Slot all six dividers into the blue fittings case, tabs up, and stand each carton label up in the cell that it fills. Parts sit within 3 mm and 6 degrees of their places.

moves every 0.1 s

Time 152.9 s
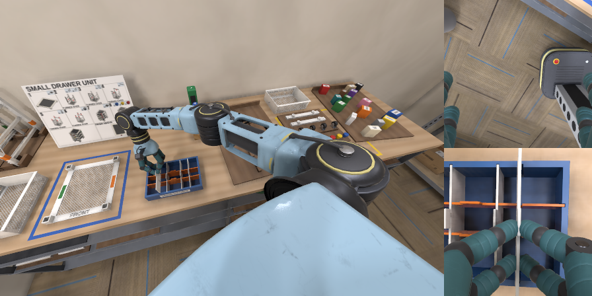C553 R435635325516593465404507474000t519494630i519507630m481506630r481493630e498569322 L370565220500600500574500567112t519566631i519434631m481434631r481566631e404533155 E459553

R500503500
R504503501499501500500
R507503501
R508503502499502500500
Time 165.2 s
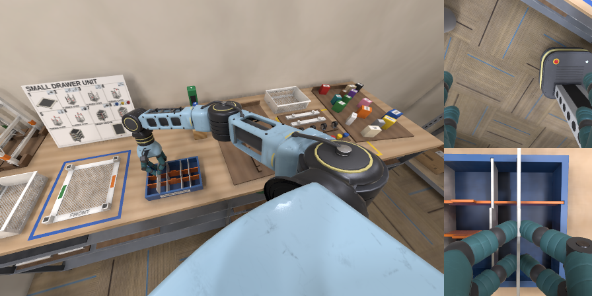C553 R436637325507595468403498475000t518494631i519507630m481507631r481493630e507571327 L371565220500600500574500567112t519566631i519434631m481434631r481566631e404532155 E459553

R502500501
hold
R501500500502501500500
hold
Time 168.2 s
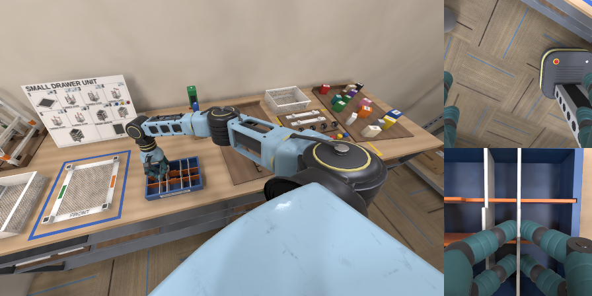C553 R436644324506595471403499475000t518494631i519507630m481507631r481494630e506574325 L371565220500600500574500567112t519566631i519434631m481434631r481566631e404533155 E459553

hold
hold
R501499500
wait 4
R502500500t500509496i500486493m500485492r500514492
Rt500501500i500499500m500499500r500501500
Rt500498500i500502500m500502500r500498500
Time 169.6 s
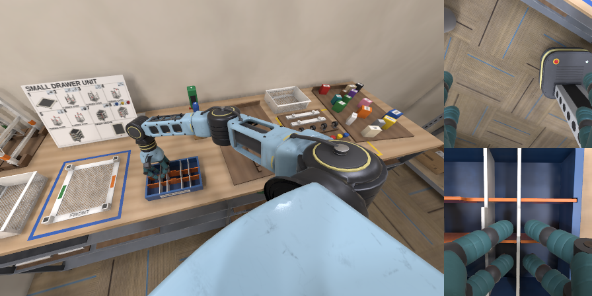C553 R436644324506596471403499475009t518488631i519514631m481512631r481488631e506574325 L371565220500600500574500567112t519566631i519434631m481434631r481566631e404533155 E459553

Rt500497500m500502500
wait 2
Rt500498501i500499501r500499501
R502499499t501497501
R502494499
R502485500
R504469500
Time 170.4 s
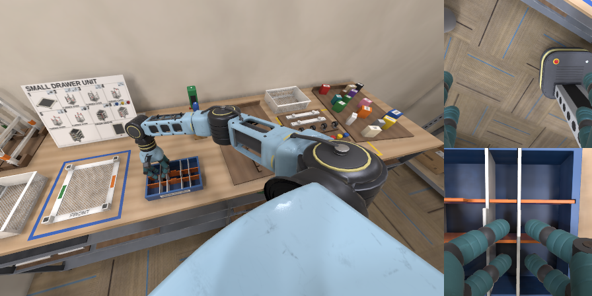C553 R436643324506596471403499475013t519485631i519514631m481514631r481486631e507574326 L371565220500600500574500567112t519566631i519434631m481434631r481566631e404533155 E459553

R508451501t500501500
R516439502
R526435504t499502500e527474523
R531441505500500499500
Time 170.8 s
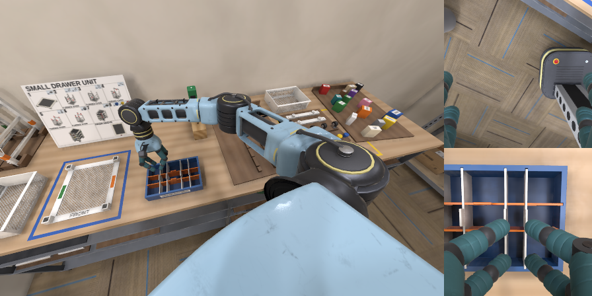C553 R440625325505596472403498475012t519486631i519514631m481514631r481485631e514567333 L371565220501600500574499567112t519566631i519434631m481434631r481566631e405533155 E459553

R530455505
R523470504
hold
R506493501
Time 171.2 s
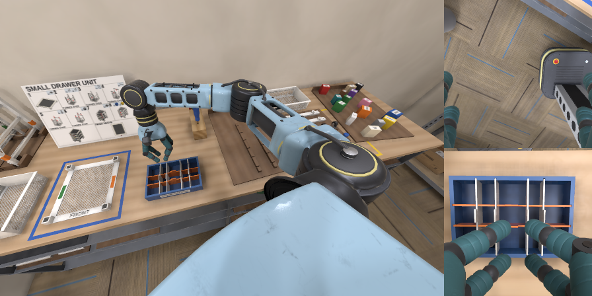C553 R448613326506596472403499476011t518486631i519514631m481514631r481485631e521562337 L370565220500600500574500567112t519566631i519434631m481434631r481566631e404533155 E459553

hold
hold
hold
hold
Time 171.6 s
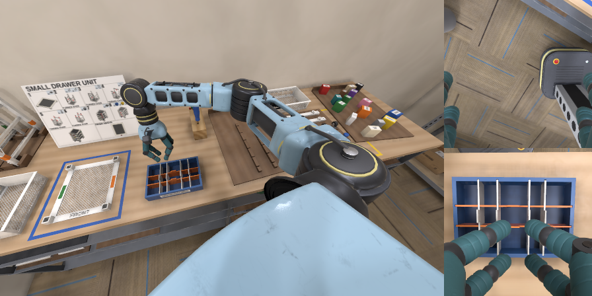C553 R448612326507596472403499475011t518486631i519514631m481514631r481485631e521562337 L370565220500600500574500567112t519566631i519434631m481434631r481566631e404533155 E459553

B499498501
B496495502
B493491503
R504499499500500500500 B489487504
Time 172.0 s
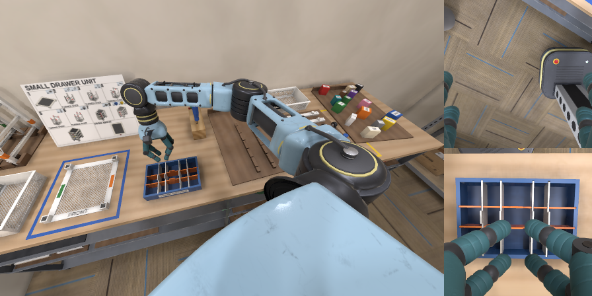C553 R449612326507596472403500475011t518486631i519514631m481514631r481485631e522562337 L371565220501600500574499567112t519566631i519434631m481434631r481566631e405533155 E459553

B486483505
B483480506
R502500500 B481476508
B478473509
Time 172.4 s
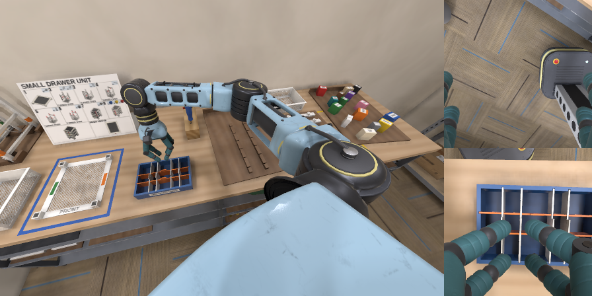C553 R449612326507596472403500475011t518486631i519514631m481514631r481485631e521562337 L371565220500600500574500567112t519566631i519434631m481434631r481566631e403533155 E459553

B475469510
B473466511
B470462512
R502499500 B468459513
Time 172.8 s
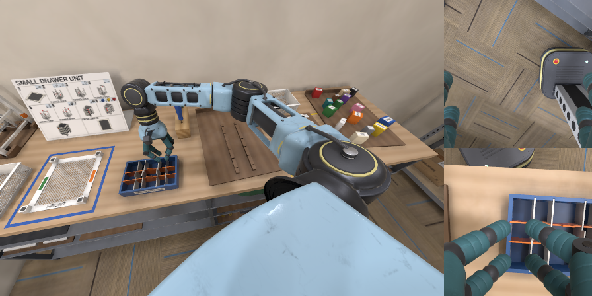C553 R449612326507596472403500475011t518486631i519514631m481514631r481485631e520562337 L371565220500600500574500567112t519566631i519434631m481434631r481566631e402533155 E459553

B466457514
B464455515
B461452515
B460449516
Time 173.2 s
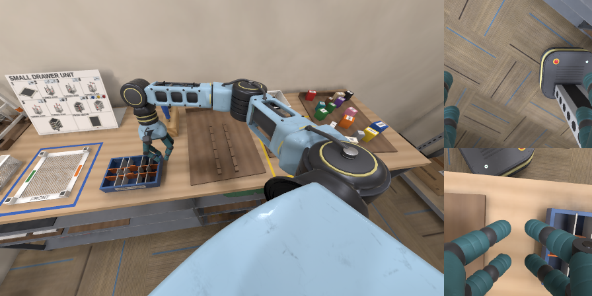C553 R449612326507596472403500475011t518486631i519514631m481514631r481485631e519562337 L371565220501600500574499567112t519566631i519434631m481434631r481566631e401533156 E459553

B459447517
B457446518
B456445518
B455443518
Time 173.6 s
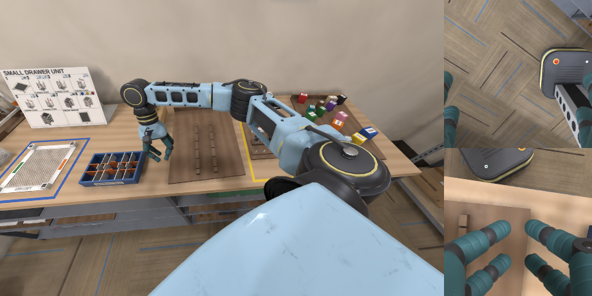C553 R448612326507596472403500475011t518486631i519514631m481514631r481485631e518562337 L371565220500600500574500567112t519566631i519434631m481434631r481566631e400533156 E459553

B454442518
B454441519
B454441519
B453441519
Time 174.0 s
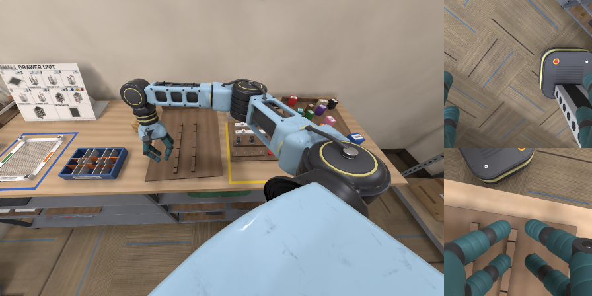C553 R448612326507596472403500475011t518486631i519514631m481514631r481485631e518562337 L370565220500600500574500567112t519566631i519434631m481434631r481566631e400533156 E459553

B453441519
B454441519
B454442519
B455443518
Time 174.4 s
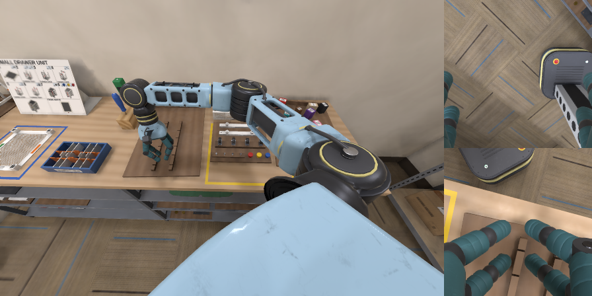C553 R448612326507596472403500475011t518486631i519514631m481514631r481485631e518562337 L370565220500600500574500567112t519566631i519434631m481434631r481566631e400533156 E459553

B456443518
B457445517
B458447517
B459449517
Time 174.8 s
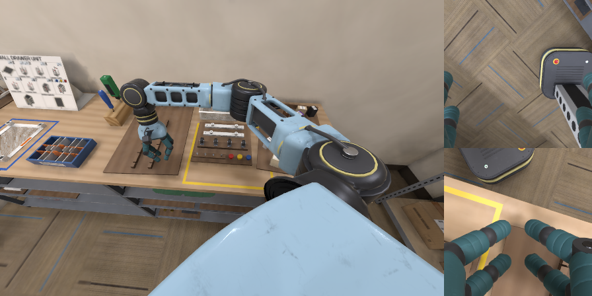C553 R448612326507596472403500475011t518486631i519514631m481514631r481485631e518562337 L370565220500600500574500567112t519566631i519434631m481434631r481566631e400533156 E459553

B461451516
B463453515
B465455514
B466458513
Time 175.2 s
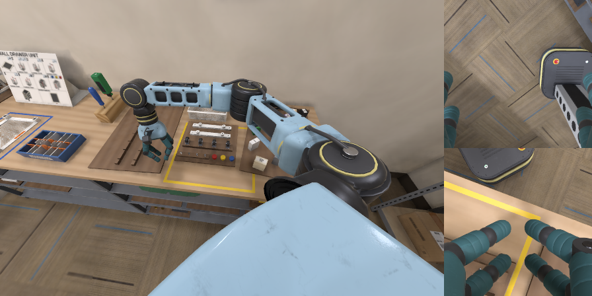C553 R448612326507596472403500475011t518486631i519514631m481514631r481485631e521562337 L370565220500600500574500567112t519566631i519434631m481434631r481566631e404533155 E459553

B469461512
B472465512
B474468511
B476471509
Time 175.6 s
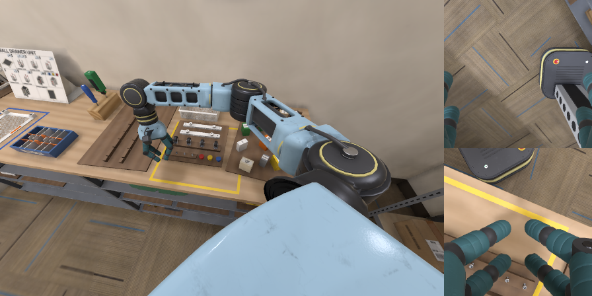C553 R448612326507596472403500475011t518486631i519514631m481514631r481485631e521562337 L370565220500600500574500567112t519566631i519434631m481434631r481566631e404533155 E458553

B480474508
B483478507
B485482506
B488486505
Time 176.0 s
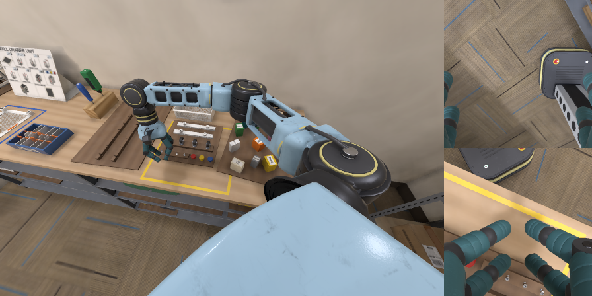C553 R448612326507596471403500475011t518486631i519514631m481514631r481485631e520562337 L370565220500600500574500567112t519566631i519434631m481434631r481566631e403533155 E459553

B492489504
B495493502
hold
hold
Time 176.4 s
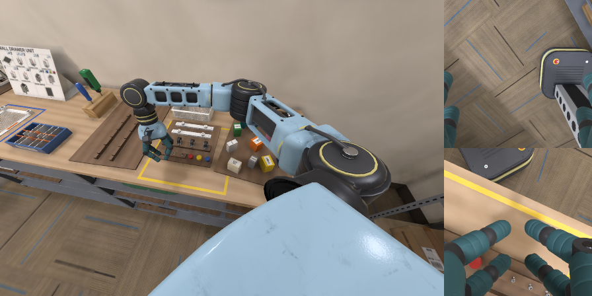C553 R448612326507596471403500475011t518486631i519514631m481514631r481485631e520562337 L370565220500600500574500567112t519566631i519434631m481434631r481566631e404533155 E458553

hold
hold
hold
hold
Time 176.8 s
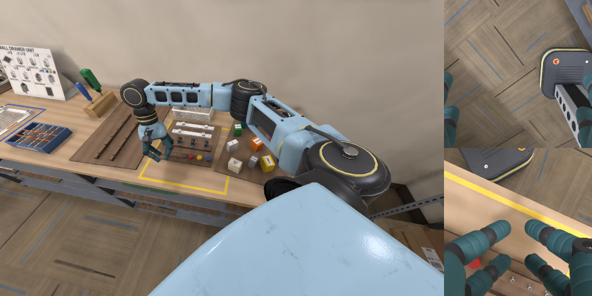C553 R448612326507596472403500475011t518486631i519514631m481514631r481485631e521562337 L371565220500600500574500567112t519566631i519434631m481434631r481566631e404533155 E459553

hold
hold
hold
R501500500
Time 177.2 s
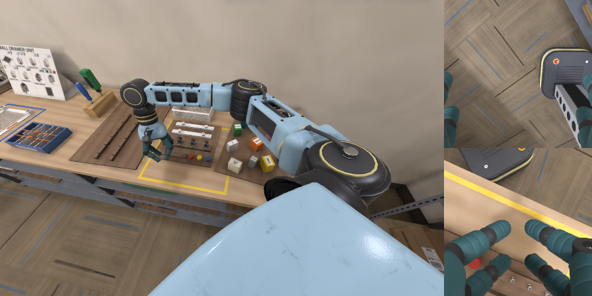C553 R448612326507596472403500475011t518486631i519514631m481514631r481485631e521562337 L370565220500600500574500567112t519566631i519434631m481434631r481566631e404533155 E459553

R499502504502502501500
R496505511506505504500
R490509521512509507500
R485512533518512512500e507498503
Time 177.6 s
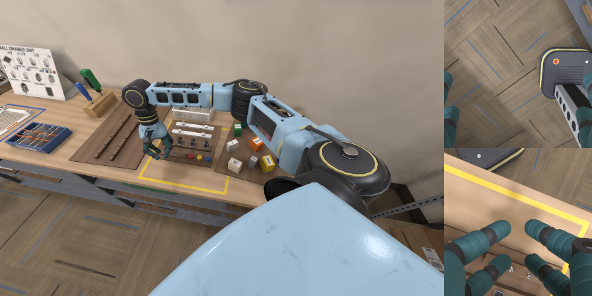C553 R446615331501598479402497482011t518486631i519514631m481514631r481485631e522562337 L370565220500600500574500567112t519566631i519434631m481434631r481566631e404533155 E459553

R479513545523515516500e510494504
R475510556527516522500e513494505
R471504563531516528500e515494506
R467494566533513534500e519494506
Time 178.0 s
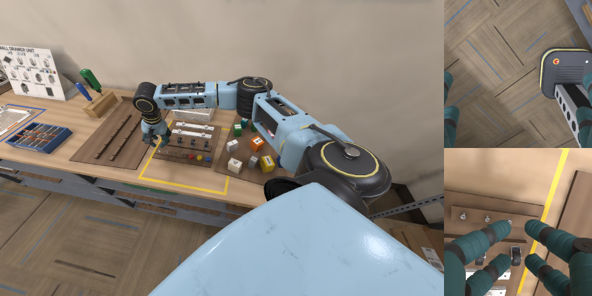C553 R436618350475596512403476496011t518486631i519514631m481514631r481485631e525561339 L370565220500600500574500567112t519566631i519434631m481434631r481566631e404533155 E459553

R465482561533507539500e521494506
R465471550531498542500e523494506
R467464530528488543500e526492506
R473462506523477542500e527492506
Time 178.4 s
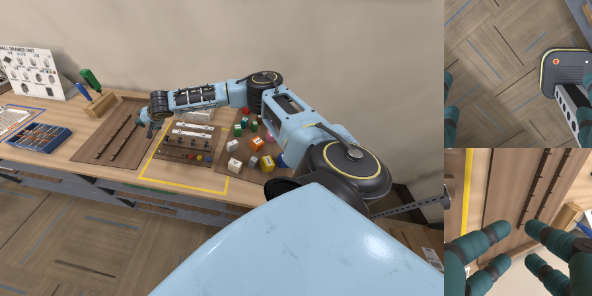C553 R424611366441570539420442483011t518486631i519514631m481514631r481485631e532559341 L370566220500600500574500567112t519566631i519434631m481434631r481566631e404533155 E459553

R486461490517471539500e533493505
R507460492511471534500e543498503
R529461501506474526500e549498501
R552469511503476517500e558498497
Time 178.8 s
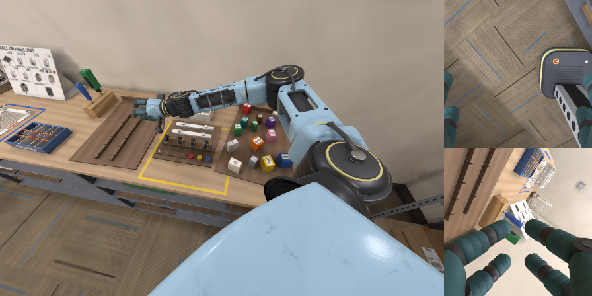C553 R424594366407531521462421452011t518486631i519514631m481514631r481485631e545556342 L370565220501600500574499567112t519566631i519434631m481434631r481566631e404533155 E459553

R575483517502476505500e563492492
R597502521500478492500e570498485 Le500498501
R617523523498482477500e571499477
R634543525495490464500e565500473
